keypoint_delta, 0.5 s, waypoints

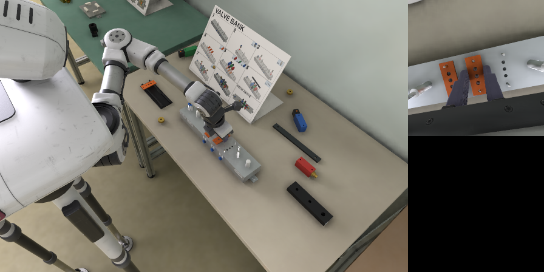R 64 875 649, 23 96 17, 61 0 -79, 25. Base. Camera 937, 0 80 60, 100 0 0

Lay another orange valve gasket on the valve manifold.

R500508500491499512509499488 B500500500
